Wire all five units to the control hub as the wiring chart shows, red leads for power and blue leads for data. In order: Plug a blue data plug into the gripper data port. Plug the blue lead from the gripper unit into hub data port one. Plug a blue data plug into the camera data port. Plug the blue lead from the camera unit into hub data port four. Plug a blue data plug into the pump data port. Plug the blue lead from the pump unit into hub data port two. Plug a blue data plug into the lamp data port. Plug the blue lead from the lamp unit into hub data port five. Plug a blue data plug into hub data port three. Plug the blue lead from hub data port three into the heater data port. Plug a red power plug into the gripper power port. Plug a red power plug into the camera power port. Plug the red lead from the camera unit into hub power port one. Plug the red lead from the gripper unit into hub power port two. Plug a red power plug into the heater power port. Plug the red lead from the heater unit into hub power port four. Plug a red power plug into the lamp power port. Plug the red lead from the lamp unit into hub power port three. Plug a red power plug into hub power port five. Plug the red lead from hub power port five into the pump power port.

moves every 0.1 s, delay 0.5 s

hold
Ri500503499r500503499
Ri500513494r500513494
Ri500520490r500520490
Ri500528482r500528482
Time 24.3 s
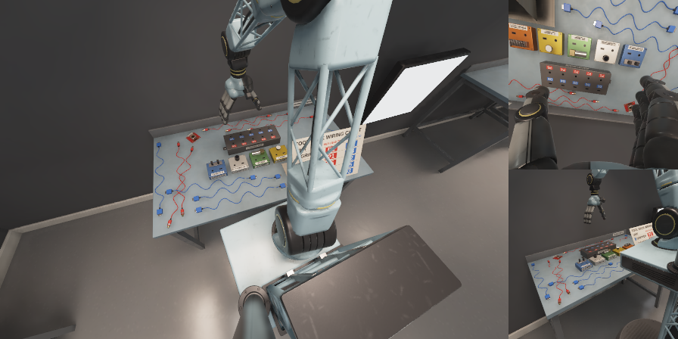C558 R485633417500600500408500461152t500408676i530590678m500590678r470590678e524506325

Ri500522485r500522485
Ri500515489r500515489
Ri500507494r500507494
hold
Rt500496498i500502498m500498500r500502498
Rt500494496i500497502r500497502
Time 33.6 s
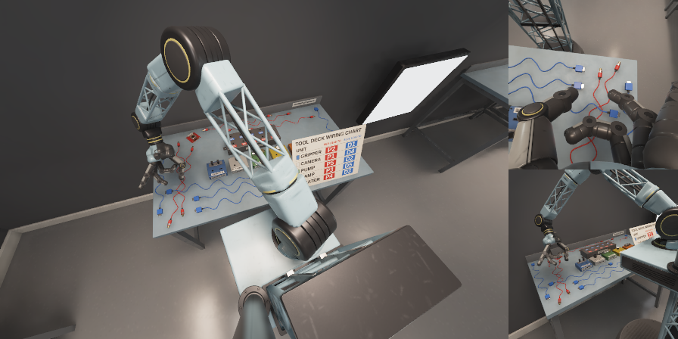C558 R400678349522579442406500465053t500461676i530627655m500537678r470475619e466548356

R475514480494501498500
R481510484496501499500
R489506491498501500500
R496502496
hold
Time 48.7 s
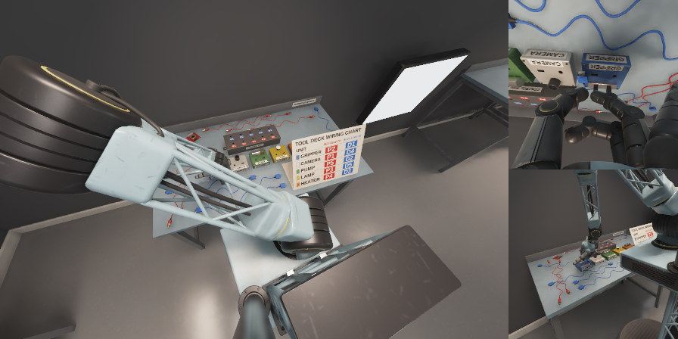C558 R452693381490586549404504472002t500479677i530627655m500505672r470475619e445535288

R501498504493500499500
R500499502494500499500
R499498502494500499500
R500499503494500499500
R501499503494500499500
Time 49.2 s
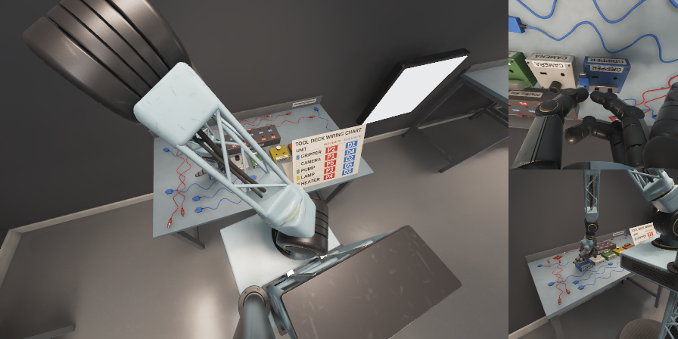C558 R452692382493593537404504472002t500479677i530627655m500505672r470475619e461524306

R500499502494500499500
R501498502494500498500
R501498503493500499500e525500526
R500499504492500499500
R500499504492500498500
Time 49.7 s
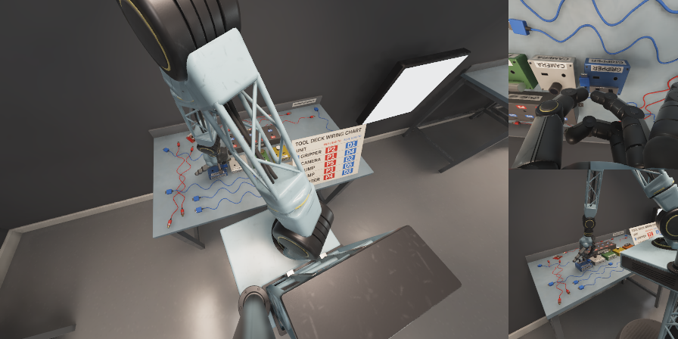C558 R452692383496596527404504472002t500479677i530627655m500505672r470475619e476519322

R501498504490500498500e520505525
R501498505487500497500
R501498507484500496500
R501498508483500496500
R501498507483501496500
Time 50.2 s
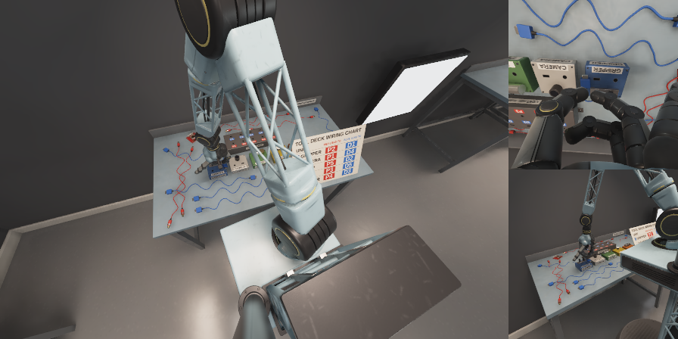C558 R453691385499599516404503472002t500479677i530627655m500505672r470475619e489519336

R500498506483501496500
R500498507483500496500
R501498507483500496500
R501498507483500496500
R501499507483500496500
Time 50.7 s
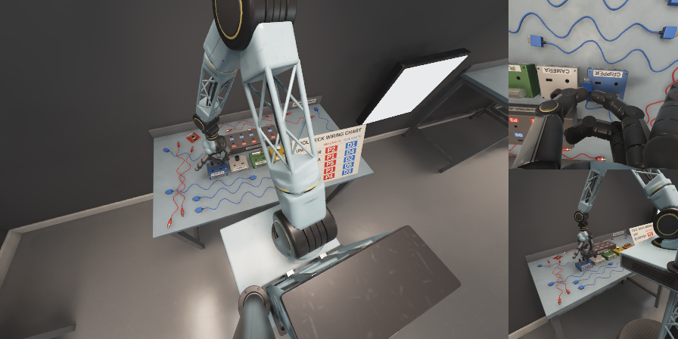C558 R453689387505599491404503471002t500479677i530627655m500505672r470475619e500524351

R501499507484500495500
R501500506485501495500
R500500504487501496500
R501501503489500497500
R501500502493500498500
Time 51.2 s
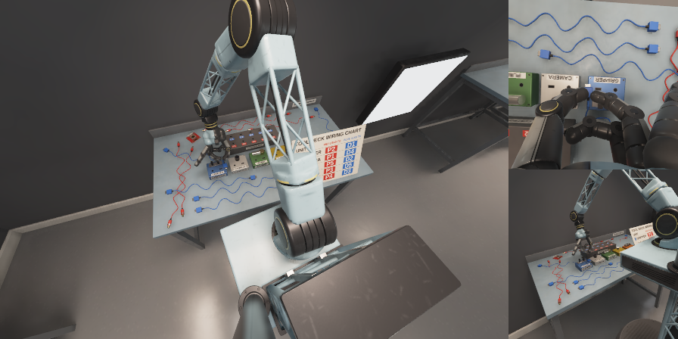C558 R453687390512592462404500470002t500479677i530627655m500505672r470475619e504535366

R500500501
hold
hold
Rt500468500i500498502m500543507r500537551
Rt500463499m500544507r500612559
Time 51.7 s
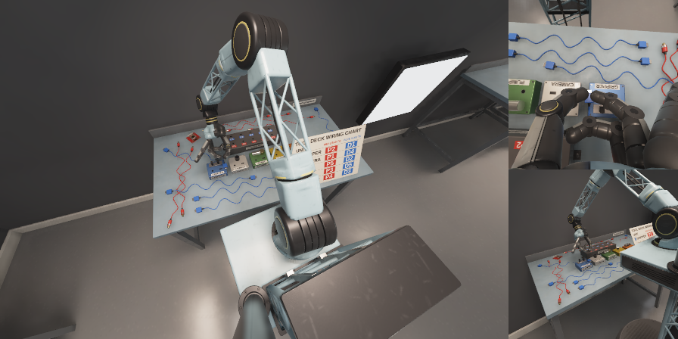C558 R454687392517580442404499471002t500479677i530627655m500505672r470475619e503548378

Rt500467499m500548504r500639534
Rt500476499m500529500
Rt500482498m500522499
Rt500484497m500516499r500519488
Rt500486498m500514499r500511492
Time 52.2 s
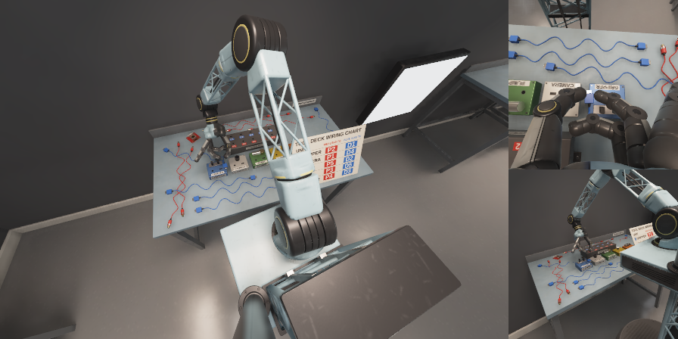C558 R454687392517579441404500471032t500468678i530626656m500523677r470485648e503550379

Rt500486499m500513500r500509493
Rt500487500m500512500r500506495
Rt500487500m500511500
Rt500488500m500511500
Rt500490500m500509500
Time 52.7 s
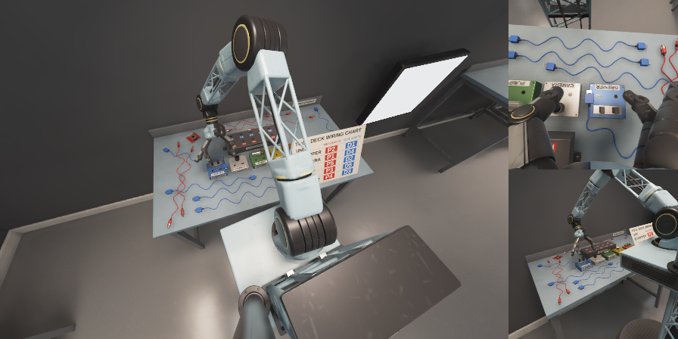C558 R454687392517579441404500471109t500434677i530625657m500565678r470615664e503550379

Rt500493500
Rt500497500
Rt500502500m500497500
R501502500t500506500m500493500
R501504500t500509500m500490500
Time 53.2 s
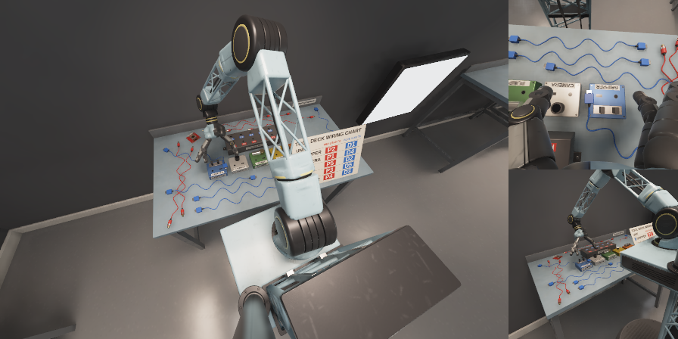C558 R454687392517579441404500471151t500412676i530625657m500587678r470624657e503550379

R501506500t500510499m500490500
R501507500t500510499m500490500
R502507500t500508499m500490500
R502508500t500507500m500489500
R502509500t500506500m500489500
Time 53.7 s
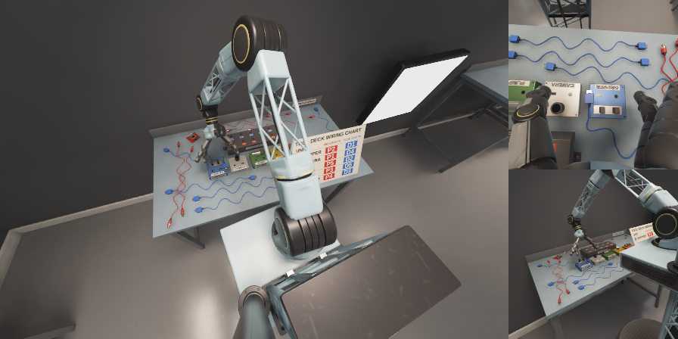C558 R454687392517579441404500471152t500411677i530625657m500587678r470624657e503550379

R501509500t500507500m500489500
R501508500t500507500m500489500
R502508500t500508500m500489500
R502508500t500508500m500488500
R502507500t500509500m500488500
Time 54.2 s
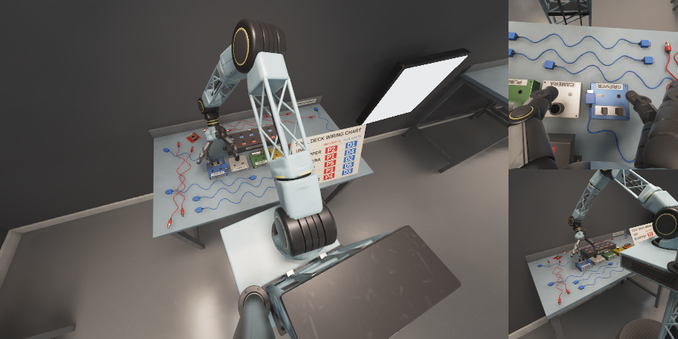C558 R455691392517579441404500471121t500425676i530625657m500569678r470624657e502552380

R501505500t500509500m500488500
R501504500t500509500m500489500
Rt500509500m500488500
Rt500509500m500488500
Rt500509500m500488500
